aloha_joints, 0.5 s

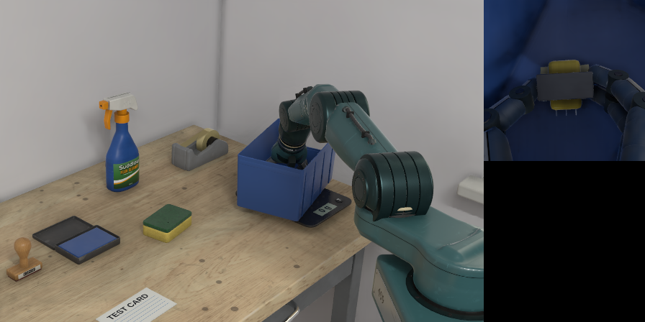R joints 56 26 79 41 -8 30 103, 204 -679 55, 0 -50 -87, -100 -1 0, 35, tips 0 -24 121, 10 25 123, -10 25 123. Torso joints 805. Camera 488 902 862, -11 -89 -44, -99 9 5
[0.975, 0.453, 1.371, 0.721, -0.134, 0.531, 1.800, 0.33, 0.000, -0.024, 0.121, 0.010, 0.025, 0.123, -0.010, 0.025, 0.123, 0.805]

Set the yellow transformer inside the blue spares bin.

[0.979, 0.447, 1.387, 0.712, -0.136, 0.524, 1.803, 0.20, 0.000, 0.008, 0.106, 0.010, -0.003, 0.113, -0.010, -0.002, 0.113, 0.805]
